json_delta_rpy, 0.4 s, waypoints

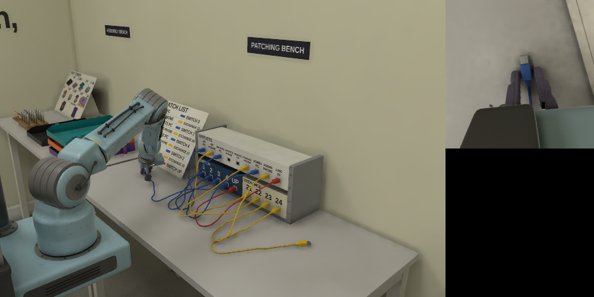R 567 477 765, 12 55 -83, 98 -21 0, 22. Base. Camera -251 -969 1446, 62 71 -33, 75 -66 0

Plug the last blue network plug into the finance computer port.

{"arm": {"position": {"x": 0.0, "y": 0.0, "z": -0.1}, "rotation": {"roll": 0.0, "pitch": 0.1, "yaw": -0.1}, "grip": 0.11}, "base": {"forward": -0.1, "left": 0.1, "turn_left": 0.0}}
